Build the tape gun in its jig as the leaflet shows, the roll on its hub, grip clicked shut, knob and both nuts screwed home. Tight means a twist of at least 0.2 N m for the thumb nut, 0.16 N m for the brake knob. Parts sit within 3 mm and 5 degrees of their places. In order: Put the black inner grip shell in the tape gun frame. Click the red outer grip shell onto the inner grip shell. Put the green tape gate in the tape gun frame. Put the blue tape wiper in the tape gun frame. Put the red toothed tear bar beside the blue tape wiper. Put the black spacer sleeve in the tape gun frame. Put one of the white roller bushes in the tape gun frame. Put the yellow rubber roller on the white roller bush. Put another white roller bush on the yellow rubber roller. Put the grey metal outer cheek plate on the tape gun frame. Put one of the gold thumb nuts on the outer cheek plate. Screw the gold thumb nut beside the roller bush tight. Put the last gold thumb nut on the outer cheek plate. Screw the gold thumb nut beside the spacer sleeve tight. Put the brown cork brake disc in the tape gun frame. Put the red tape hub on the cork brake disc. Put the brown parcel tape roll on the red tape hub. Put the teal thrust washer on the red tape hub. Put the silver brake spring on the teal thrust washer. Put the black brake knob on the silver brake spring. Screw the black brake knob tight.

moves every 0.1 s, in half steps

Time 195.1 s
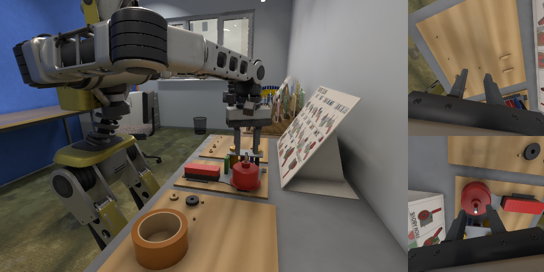C517 R528555385500600500400500493055e476490337 L532554469500600501565500424033e495499530

R479448473500500500540
R459476450500500500540
R442502431
R433516420
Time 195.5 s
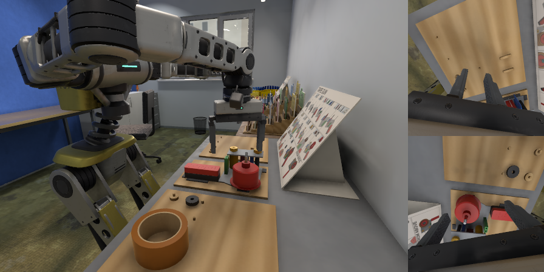C517 R518551373501600500400501494110e468486326 L532554469500600501565500424033e495499530

R430520420
R428524420e425500430
R426528418
R428528420
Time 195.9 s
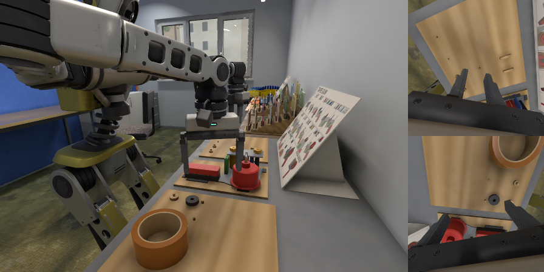C517 R504556358501600500400501494110e451487310 L532554469500600501565500424033e495499530

R429528421
R429526421
R429528421
R433528426498500501500
